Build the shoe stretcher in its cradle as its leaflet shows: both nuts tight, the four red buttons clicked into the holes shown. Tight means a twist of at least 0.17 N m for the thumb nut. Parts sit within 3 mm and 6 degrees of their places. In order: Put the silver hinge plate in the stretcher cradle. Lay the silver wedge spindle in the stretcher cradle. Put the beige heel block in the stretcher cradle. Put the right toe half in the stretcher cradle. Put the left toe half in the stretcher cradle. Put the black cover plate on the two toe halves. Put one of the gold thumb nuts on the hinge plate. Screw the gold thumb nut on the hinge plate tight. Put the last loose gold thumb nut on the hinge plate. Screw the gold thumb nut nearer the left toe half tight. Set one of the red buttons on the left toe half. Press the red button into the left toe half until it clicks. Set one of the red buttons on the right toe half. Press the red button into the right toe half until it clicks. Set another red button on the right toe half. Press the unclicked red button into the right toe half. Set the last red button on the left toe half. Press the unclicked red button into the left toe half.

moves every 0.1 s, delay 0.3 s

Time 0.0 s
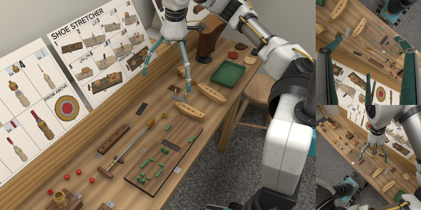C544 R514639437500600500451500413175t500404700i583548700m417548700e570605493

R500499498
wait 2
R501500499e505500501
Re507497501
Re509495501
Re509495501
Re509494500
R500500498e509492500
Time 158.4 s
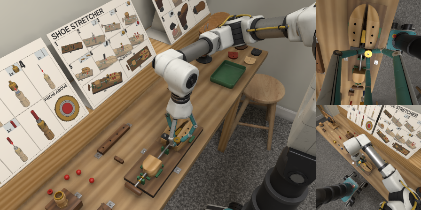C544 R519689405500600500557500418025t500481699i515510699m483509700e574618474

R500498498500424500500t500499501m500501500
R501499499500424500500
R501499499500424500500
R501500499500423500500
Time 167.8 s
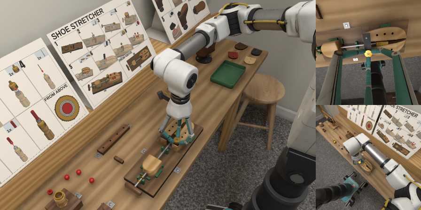C544 R519689404500600500595500532019t500484699i513508699m487508699e569609477

R501499498500558500500i478488491m523485489
R500499499500561500500i476491491m521483490
R500499499500545500500i474495491m518480490
Rt500519493i469496489m518475489
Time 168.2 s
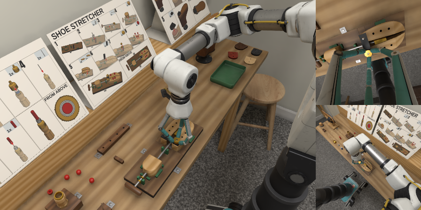C544 R519689404500600500600500505018t500484698i515505698m489510699e570610477

R501499499501509500500t500522491i466495486m521472486
Rt500524490i462494484m524469484
Rm523468484
Ri462495485m523467484
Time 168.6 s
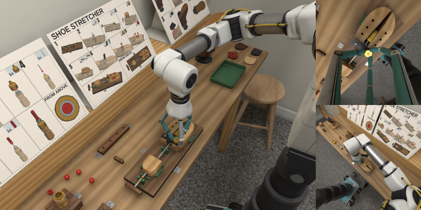C544 R519689404500600500591500459018t500484698i515502698m492513698e572614476

R501498499500506500500i462496485m522466484
R501498499500518500500
R500498499500522500500i462497485m523465483
R500498498500517500500
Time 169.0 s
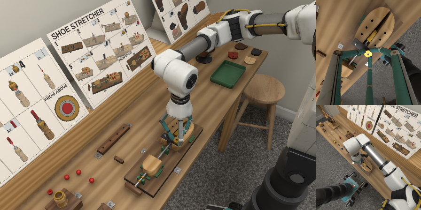C544 R519689404500600500590500457018t500484698i514503698m491512699e572614475

Ri463498485m523464483
hold
Rt501524491i462499485m522463482
hold
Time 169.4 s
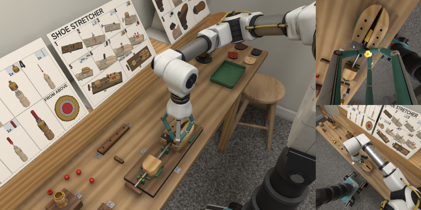C544 R519689404501600500580499441018t500484698i513504698m490511699e573616475

R500499499500502501500
R500499498500509501500
R500498498500515501500
R499498498501514500500t501524491i465497486m524463482
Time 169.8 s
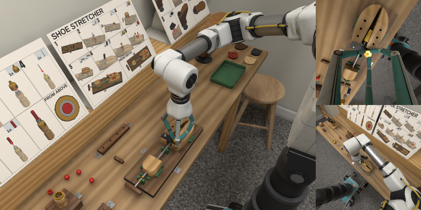C544 R520689404501600500580499440018t500484698i512506698m488510699e573616475

hold
hold
R499499498500502500500
Rt500520493i496480495m530497488
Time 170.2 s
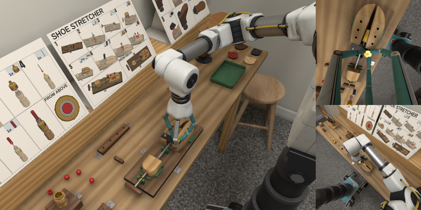C544 R520689404500600500572500431018t500484698i512507698m487510699e573617475

Rt500511498i501483500m521510497
Rt500509499i500487500
R503500498t500510498i498490499m517507497
R503501498t500486508i520504512m492519511
